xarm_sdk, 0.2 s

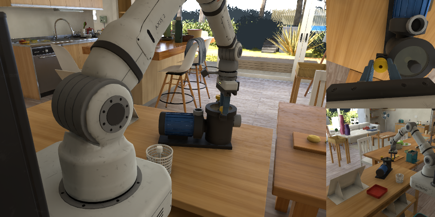R 638 -111 193, 0 0 -100, 86 51 0, 31. Base. Camera -240 -296 528, 83 43 -36, 46 -89 1
arm.set_servo_cartesian([638.0, -110.6, 192.7, 180.0, 0.0, 121.0])
arm.set_gripper_position(239)
base.move(0.0, 0.0, 0.0)

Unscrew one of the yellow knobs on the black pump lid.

arm.set_servo_cartesian([638.5, -111.0, 192.4, 180.0, 0.0, 148.5])
arm.set_gripper_position(0)
base.move(0.2, 0.0, 0.0)
